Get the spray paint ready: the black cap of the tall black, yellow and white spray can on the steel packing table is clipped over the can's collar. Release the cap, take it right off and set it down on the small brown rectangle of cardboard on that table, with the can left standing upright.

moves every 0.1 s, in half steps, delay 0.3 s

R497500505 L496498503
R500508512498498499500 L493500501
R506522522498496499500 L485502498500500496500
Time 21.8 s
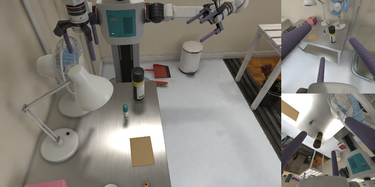C547 R448612415500600500400500495116e421580505 L569615465417531454450495587116e621644580

R510534531497494496500 L479502497499498493500
R514542533496492495500 L477504496499498493500
R514546533493490496500 L477506496499498493500
R517552532491488495500 L472506493499498493500
R518558533490486494500 L466508490499498490500
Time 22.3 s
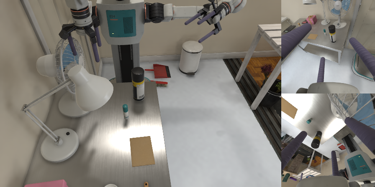C547 R450618419501600499400501491116e420573511 L566616464418534453449497586116e621644579

R518562533487486495500 L460510489500496488497
R519566531483484493500e470478534 L458512488500496488500
R522570530482482492500e443484521 L456512489500496488496
R522572526477482492500e430492511 L450514486499496486500
R524574523474482490500e426500502 L447514484500496484500
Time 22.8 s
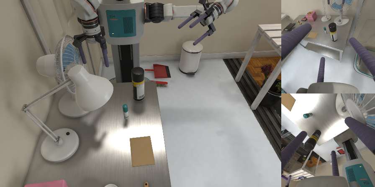C547 R455633426505599491402503480116e417563525 L559619461422540452448501585116e621642577

R525570521472484489500e430506498 L447516484500496484500
R526562519470484488500e443508496 L449514485500496484500
R525556516469486490500e459506496 L450514486499496486500
R522550514470488488500e478504499 L450514486499496486503
R521544512473488487500e502498505 L452514487499496486497
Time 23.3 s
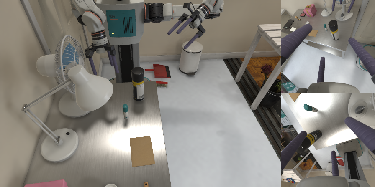C547 R462654433516594471407504463116e399561529 L545623457430550449445508583112e620636571

R517534510475492488500e530490512 L457510490500496488500
R515530510476494489500e561482522 L462510490500496488494
R516526513480494491500 L466510490499498490500
R514520512482494492500 L470508492499498490500
R511516509484496491500 L472506493500498491500
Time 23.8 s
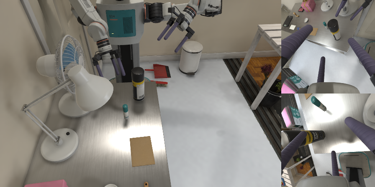C547 R468667436530581450413502451116e397560531 L533628453439558447444516581109e619629564

R508512507484496491500e608504528 L472506493499498493500
R503506504488498493500e558506511 L480504496
Re501504494
Re473500483
Re471500482
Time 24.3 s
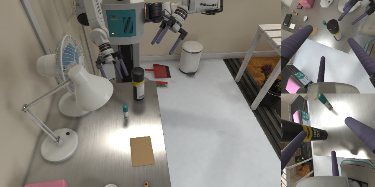C547 R473674439539568438415500447116e425557541 L524631450445564445444521580108e616622557

Re473502483
Re474502485
Re476502485
Re478502486
Re480504487
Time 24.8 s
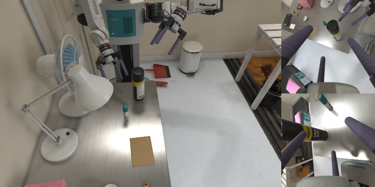C547 R473674439539567437415500447116e421557539 L524631449446563445444521580108e616622557

Re482504488
Re482504488
Re482504488
hold
Re484504487
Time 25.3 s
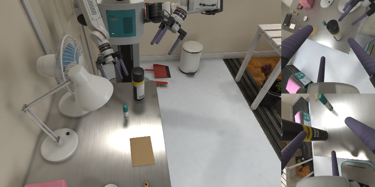C547 R473674439539567437415500447116e415558537 L524631449445563445444521580108e616622557

R503504506495498497500 L487500499500498496500
R510514510483496490500e491514467 L468508491499498490500
R516518513474496485500e500520459 L454512488499498486500
R516516516472498484500e508522456 L452514487499496486500
R519512520472498484500 L455512486501496487500
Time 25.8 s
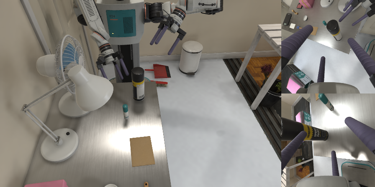C547 R473674439540566437416500446116e411558534 L523631449447564445444522580108e616621556

R521508521473498483500e513530448 L458510488501496487500
R519504520476498482500e515534444 L460510489500496488500
R516502520474500481500e516538443 L462510490499496490500
R517498523474500481500e527542444 L467508493499498490500
R514498519479500484500e535536458 L475504495499498493500
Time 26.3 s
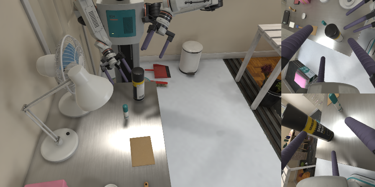C547 R479678444550540423417498445116e413564523 L511635445458571444445529578108e609611546

R512496516484502487500e534528471 L481502497498498495500
R508496511490502492500 L488502500
L495498502
hold
R496498503
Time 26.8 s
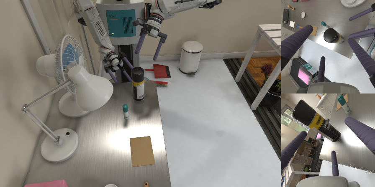C547 R483679448553518418416500446116e420573512 L504637442464573442446534577108e603604540

hold
R497498501
R497498501
R496496503 L495496504
hold
R496498503
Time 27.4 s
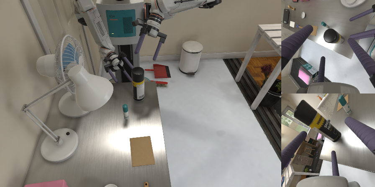C547 R483678449554517417416500446116e422573512 L504637442464573442445534577108e603604539

hold
hold
R508502486 L493510492
R518506471 L487524482
R525510459 L483538470
R532510451 L478544465
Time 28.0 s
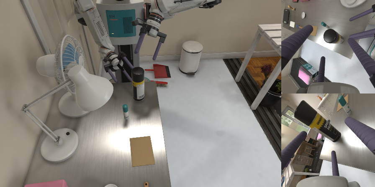C547 R483678449554517417416500446116e421573512 L503637443464573442445534577108e603603539

R534510448 L476544466
R532510451 L476544466
R528508458 L477538471
R523506463 L480532478
R518504471 L485524482
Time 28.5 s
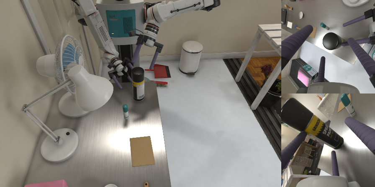C547 R490681438553517417416500446116e424579506 L499646435464574442446534577108e599604532

R513502480500498500460 L489518487500500500460
R509500491500498500460 L492508493500500500460
R503498499500500500460 L496500500498500499460
R500498504500500500460 L498498503498500499460
R500498504500500500490 L498498503500500500490
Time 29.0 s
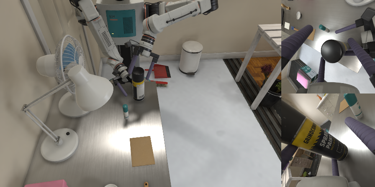C547 R497683427554517418416500445114e426584502 L495656427464574443446534577108e594605525

R500500504500500500490 L499498502500500500490
R498498503500500500490 L497498501500500500490
hold
hold
hold
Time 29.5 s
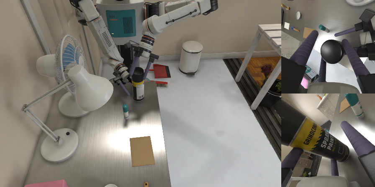C547 R498683426554517418416500445093e427584502 L494657427464574442445534577076e594605524

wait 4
L499488502
L499478502
L496458503
R498498503 L495450504
L498450503
L499460502
L497476501
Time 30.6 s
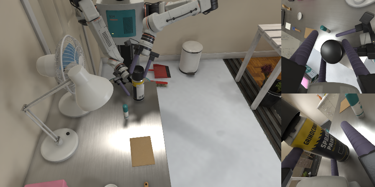C547 R498683426554517418416500445093e427584502 L494652427464573442445534577076e594604525

hold
hold
L498498503
hold
hold
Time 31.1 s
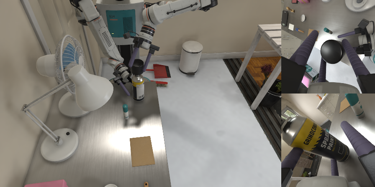C547 R498683426554517418416500445093e427584502 L494644427464574442445534577076e593601526

R499498502500500500523 L498478492500498500500
L499460477500492500500
L500458447498486499500
R496498503 L502470419498484499500
R494498499 L505496404500484500500
R493498501 L506520398498486499500
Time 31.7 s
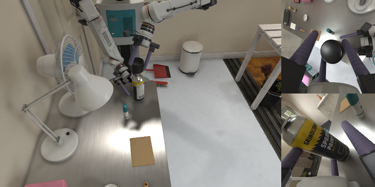C547 R498683426554518418416500445095e427584502 L495640424466574442443533575076e591599525

R487496516 L507538401498486499500
R477492533 L509548406497488501500
R469490547 L508554411496490500500
R466488552 L508558415497490498500
R464486553 L507562417498490499500
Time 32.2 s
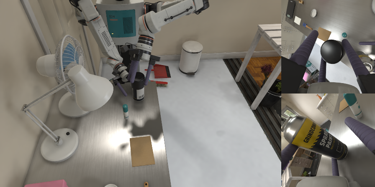C547 R497684427554518418416500445116e426583503 L496641399475574438434533567076e577599512

R463484555 L507568417497492501500
R461478558 L505572421497494501500
R460476560 L506574423497494501500
R467478551 L506576428498494499500
R478484536 L506580432498494499500
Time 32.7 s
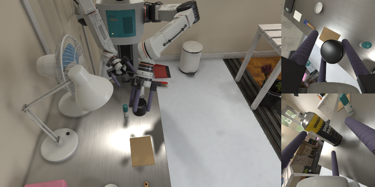C547 R487680443554518418416500445116e423577509 L499660372480574436428533561076e564610499

R489490517 L505582441496494500500
R497496505 L505578450496494500500
L505562466
L503546481
L502532492
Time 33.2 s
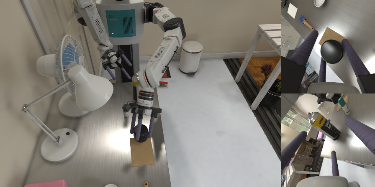C547 R480676452554518418416500445116e420570515 L500682353483574435425533557076e548627488

L501524498
L499514502
hold
hold
hold
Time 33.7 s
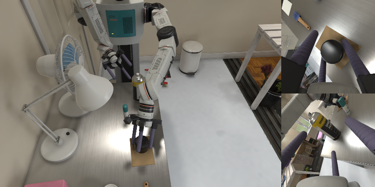C547 R480676452554518418416500445116e420570515 L501692348484573434424534556076e539637485

hold
hold
hold
L498502503500500500525
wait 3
R500498504
hold
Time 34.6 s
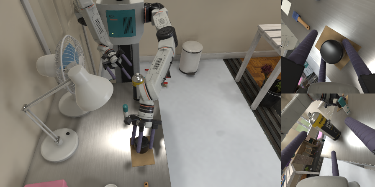C547 R480676452554518418416500445116e420570515 L501693348484574434424534556090e538638485

L501486510500500500505
L504470518
L505454528500500500507
L506442535
L507432536500500500503
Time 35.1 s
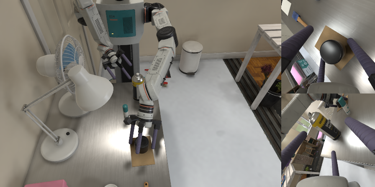C547 R480676452554518418416500445116e420570515 L501693348484573434424534556105e539638485

L507424533
L505420532
L504416530
L504426525
L501446519
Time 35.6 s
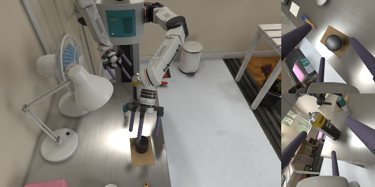C547 R480676452554518418416500445116e420570515 L503677356484573433424534555116e552624489

L500468512
hold
L501496503
hold
hold
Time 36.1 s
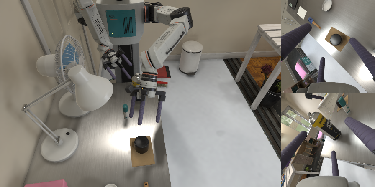C547 R480676452554518418416500445116e420571515 L504660362484573434424534556116e556615493

hold
hold
hold
hold
hold
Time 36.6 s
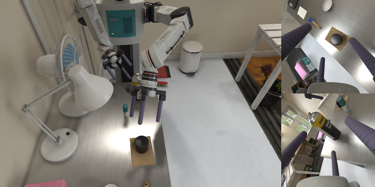C547 R480676452554518418416500445116e420570515 L504660362484573434424534556116e556615493

hold
hold
hold
hold
hold
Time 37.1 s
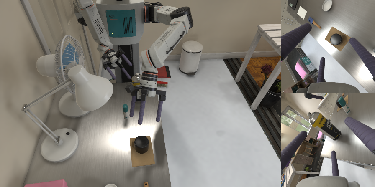C547 R480676452554518418416500445116e420570515 L504660362484573434424534556116e556615493

done
